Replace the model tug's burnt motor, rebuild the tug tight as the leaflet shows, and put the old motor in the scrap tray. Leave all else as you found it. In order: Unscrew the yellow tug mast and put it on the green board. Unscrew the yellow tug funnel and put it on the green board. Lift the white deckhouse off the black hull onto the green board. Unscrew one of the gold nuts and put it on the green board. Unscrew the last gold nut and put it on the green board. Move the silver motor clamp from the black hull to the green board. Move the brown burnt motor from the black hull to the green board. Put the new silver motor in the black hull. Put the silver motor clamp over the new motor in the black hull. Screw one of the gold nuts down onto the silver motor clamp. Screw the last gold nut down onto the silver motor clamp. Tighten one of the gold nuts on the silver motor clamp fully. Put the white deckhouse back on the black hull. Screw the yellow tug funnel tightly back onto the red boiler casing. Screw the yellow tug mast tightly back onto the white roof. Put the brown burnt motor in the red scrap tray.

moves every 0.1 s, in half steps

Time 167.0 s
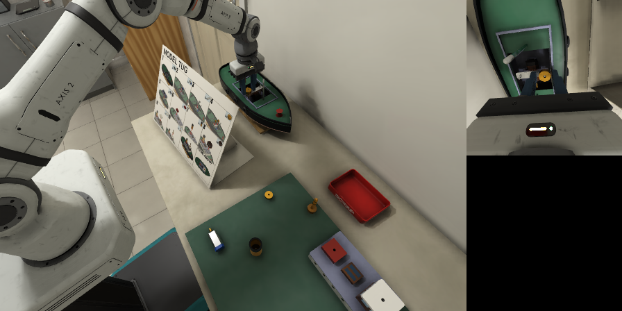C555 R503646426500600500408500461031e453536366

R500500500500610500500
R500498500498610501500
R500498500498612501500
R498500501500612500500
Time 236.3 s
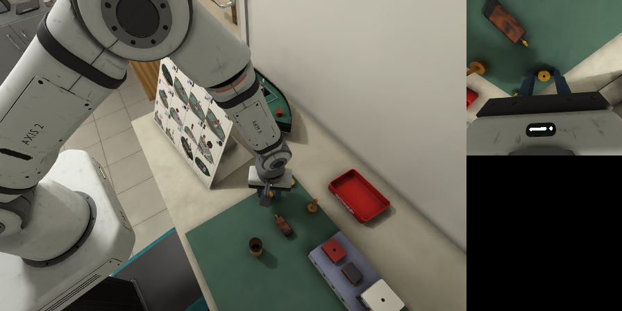C555 R513666329500600500401500515040e476522319

hold
hold
R500500500502500499477
hold
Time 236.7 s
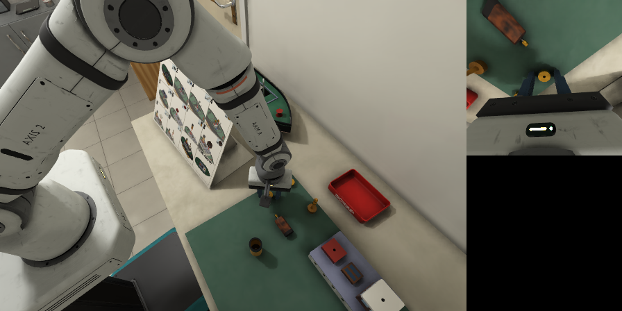C555 R513667329500600500401500515040e477523319

hold
hold
hold
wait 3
R500484500500500500490
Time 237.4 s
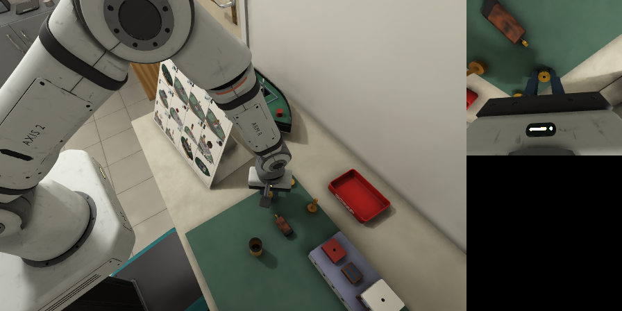C555 R513667329500600501401500515024e477523319

R501468502500498500500
R508454514500490500500
R519452533500480500500
R538452560500466500500
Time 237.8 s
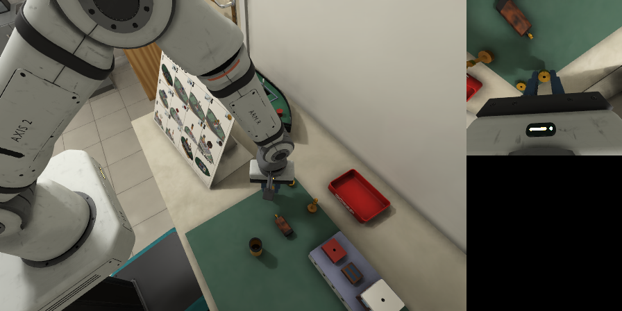C555 R515659332500600501400500509024e473518319

R549456582500454500500
R555456593500448500500
R554458595500446500500
R550456597500444500500
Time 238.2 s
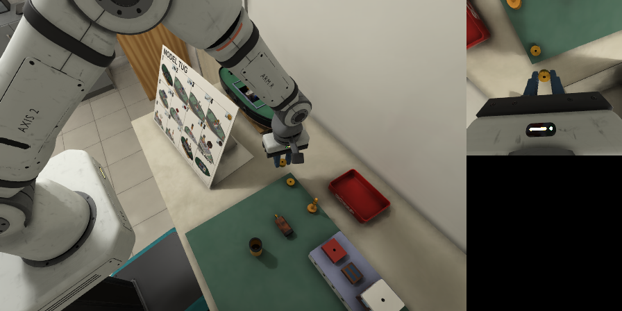C555 R526650350500600500404500474024e471519327

R545456601502442499500
R537454603502442499500
R529454604502442499500
R521452605500440500500
